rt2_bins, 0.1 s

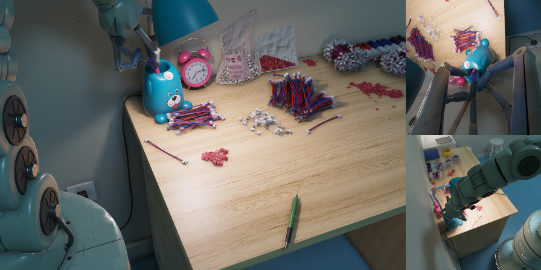R 491 -320 155, 21 -42 -88, 92 40 3, 23, tips 0 -18 191, 15 -5 133, 10 14 192, -10 14 192, -15 -5 133. Camera -365 -125 634, 72 -27 -63, -36 -93 0

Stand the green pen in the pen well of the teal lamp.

0 128 128 128 128 128 128 223 128 128 128 128 128 128 128 128 128 128 128 128 128 128 128
